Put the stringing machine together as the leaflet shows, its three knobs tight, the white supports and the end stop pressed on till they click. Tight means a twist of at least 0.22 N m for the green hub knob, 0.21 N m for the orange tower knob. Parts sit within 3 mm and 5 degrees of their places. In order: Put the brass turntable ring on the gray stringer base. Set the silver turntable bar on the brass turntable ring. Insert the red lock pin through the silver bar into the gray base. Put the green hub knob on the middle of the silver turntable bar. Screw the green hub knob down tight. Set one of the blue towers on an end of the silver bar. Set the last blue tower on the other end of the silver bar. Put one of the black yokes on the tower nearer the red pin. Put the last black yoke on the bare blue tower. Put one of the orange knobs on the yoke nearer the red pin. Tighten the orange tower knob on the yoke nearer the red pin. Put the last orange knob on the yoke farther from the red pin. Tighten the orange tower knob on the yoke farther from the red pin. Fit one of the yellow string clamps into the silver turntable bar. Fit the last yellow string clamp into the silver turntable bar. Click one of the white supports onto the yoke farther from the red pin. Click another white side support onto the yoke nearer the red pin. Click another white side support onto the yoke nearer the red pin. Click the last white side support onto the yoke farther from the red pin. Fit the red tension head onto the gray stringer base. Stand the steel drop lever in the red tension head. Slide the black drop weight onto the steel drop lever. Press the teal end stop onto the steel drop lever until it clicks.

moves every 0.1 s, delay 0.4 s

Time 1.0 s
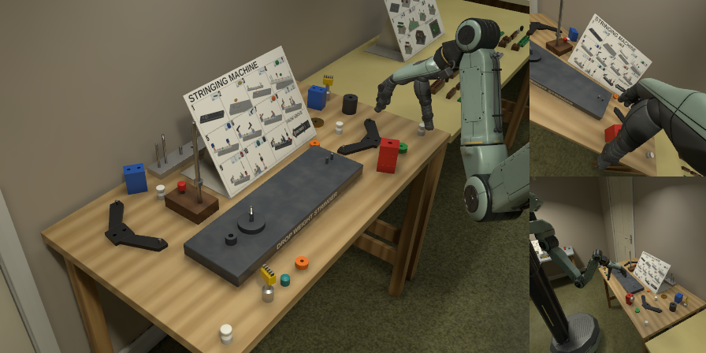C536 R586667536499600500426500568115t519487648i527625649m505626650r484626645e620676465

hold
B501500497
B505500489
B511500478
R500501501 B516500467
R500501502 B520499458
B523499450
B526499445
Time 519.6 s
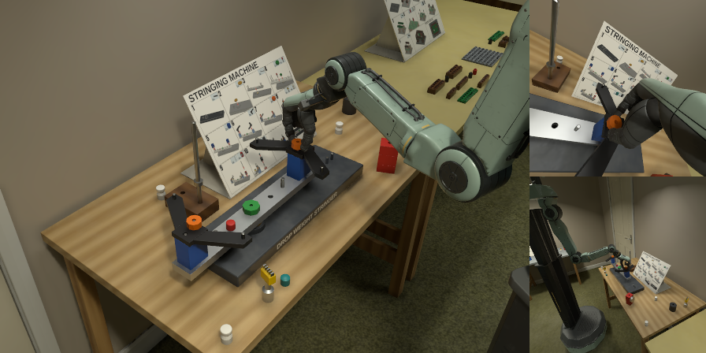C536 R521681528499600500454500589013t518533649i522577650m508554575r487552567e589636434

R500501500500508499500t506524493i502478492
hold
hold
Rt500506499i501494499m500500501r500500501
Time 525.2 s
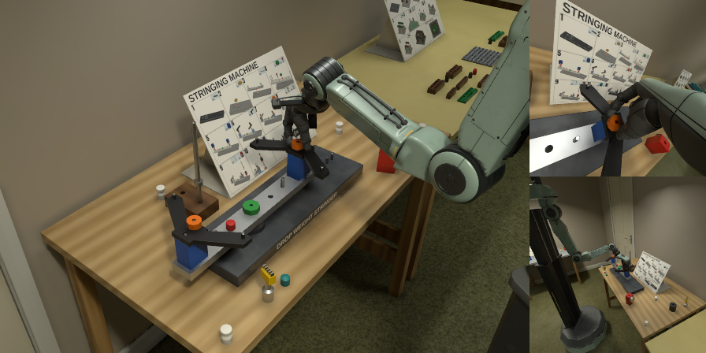C536 R521682528500600501486499599001t501542649i538570650m508554583r487551574e587636434

Rt512503499i492495497
Rt513504498i491494497
Rt513506498i492493497
Rt512507498i493492498
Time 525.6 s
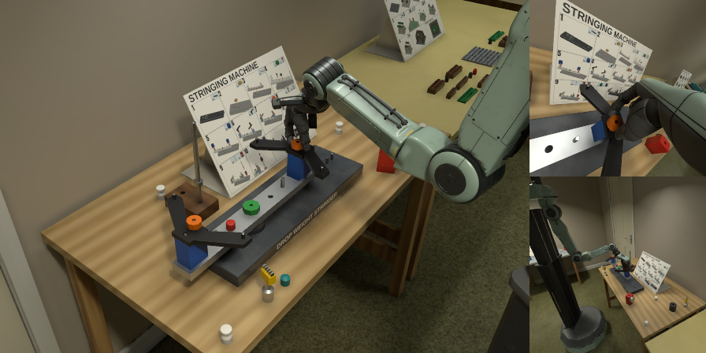C536 R521682528500600501486499599004t504540649i535572651m508554583r487551574e587636434

Rt510509498
Rt505499500i498500500
Rt503496500i499503500
Rt501495499i499503499
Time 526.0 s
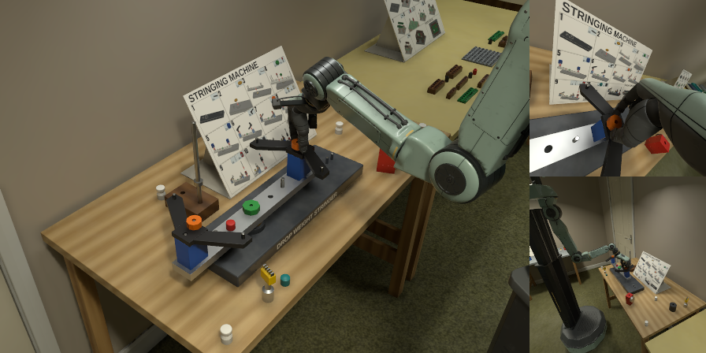C536 R521682528500600501486499599012t514534649i524577650m508554583r487551574e587636434

Rt496497499i504502499
Rt488502500i512498500
Rt482507500i517493500
Rt484510500i515490500
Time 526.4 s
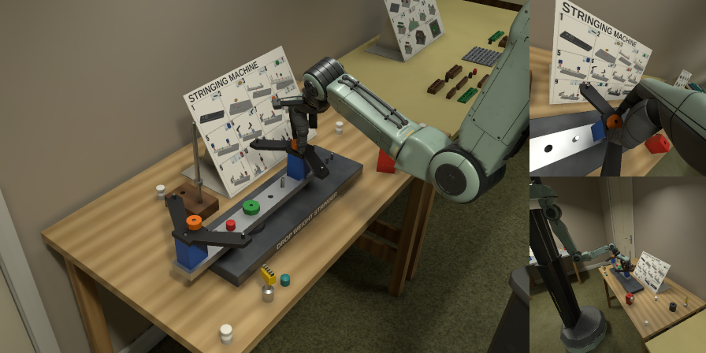C536 R521682528500600501486499599017t520530649i520580651m508554583r487551574e587636434

Rt492510500i506491499
Rt502510500i499491499
Rt507510500i494491498
Rt509506500
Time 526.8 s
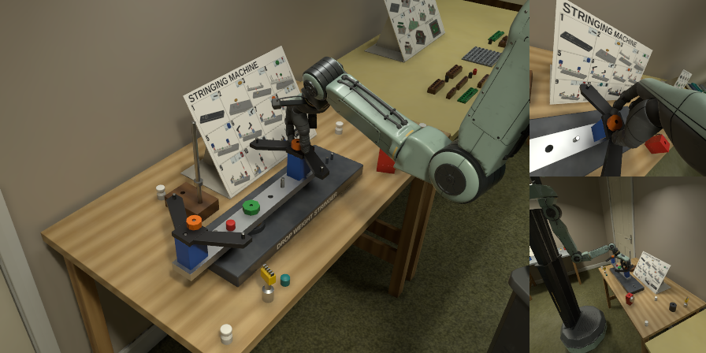C536 R521682528500600501486499599010t502535649i538575650m508554583r487551574e587636434

Rt508504500i495494498
Rt509503500i495494498
Rt509503499i493495497
Rt511503499i492495497
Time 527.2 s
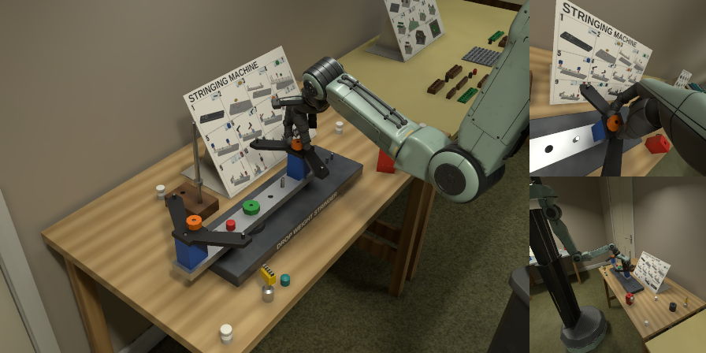C536 R521682528500600501486499599000t502542649i538569650m508554583r487551574e587636434

Rt512504498i491495497
Rt513505498i492494497
Rt513507498i493493498
Rt511508498i495491498
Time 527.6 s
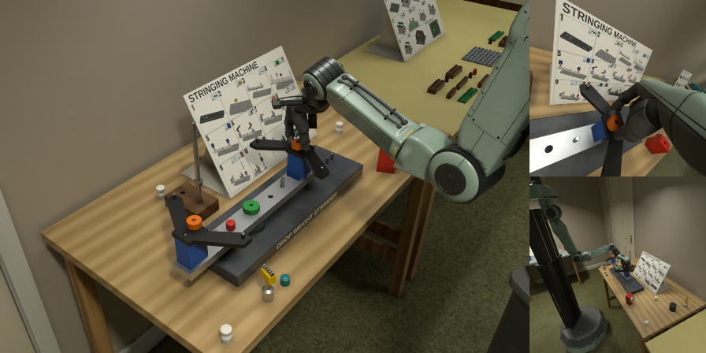C536 R521682528500600501486499599006t505539649i534573651m508554583r487551574e587636434

Rt506500500i497500500
Rt503498500i499502500
Rt502496499i499504499
R499500500t498497499i501503499
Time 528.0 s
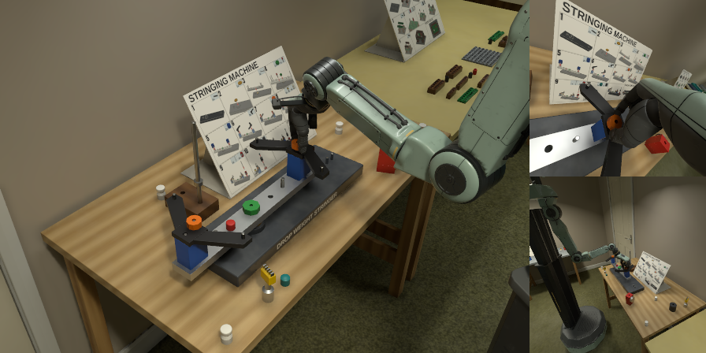C536 R521682528500600501486499599014t517533649i522578651m508554583r487551574e587636434

Rt490500500i508500500
Rt483505500i515495500
Rt483510500i517491500
Rt489510500i510490500
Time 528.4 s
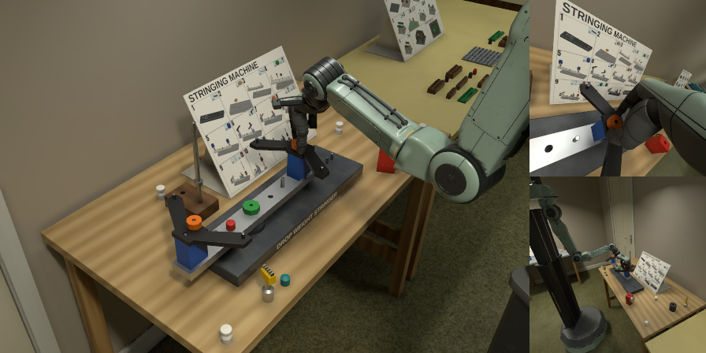C536 R521682528500600501486499599018t520530649i520581650m508554583r487551574e587636434

Rt499510500i502491499
Rt506510499i496491498
Rt508509500i494491498
Rt508504500i494493498
